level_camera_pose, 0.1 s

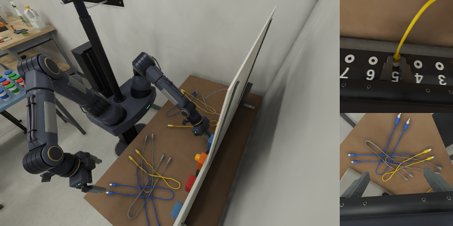R -311 594 206, 27 96 12, -40 0 92, 110. L 180 767 462, 55 77 -34, 52 0 85, 12. Base. Camera 1652, -5 76 65, 100 6 0
R422648302527596512460500592110 L545692366555577466552500585012 B500500500

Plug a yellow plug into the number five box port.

L545691366555576466552500585024
